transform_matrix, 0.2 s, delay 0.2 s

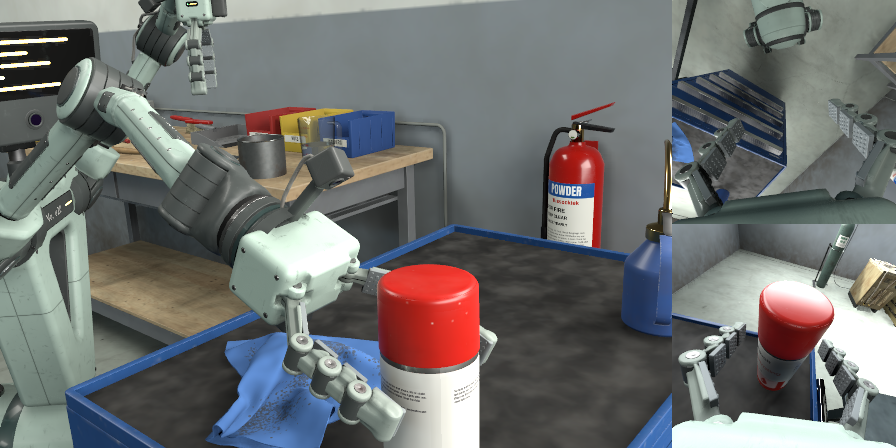R 648 -794 106, 67 -61 -42, -67 -74 0, 104. L 406 -36 244, 0 0 -100, 0 100 0, 116. Camera 576 -1196 331, 3 96 -27, 100 -4 -6
right matrix: 0.313 -0.673 0.670 0.648 -0.286 -0.740 -0.609 -0.794 0.906 -0.001 -0.424 0.106; gripper: 0.104
left matrix: -1.000 -0.001 -0.001 0.406 -0.001 1.000 -0.001 -0.036 0.001 -0.001 -1.000 0.244; gripper: 0.116

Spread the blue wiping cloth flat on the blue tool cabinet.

right matrix: 0.312 -0.673 0.671 0.628 -0.287 -0.740 -0.608 -0.775 0.906 -0.003 -0.424 0.121
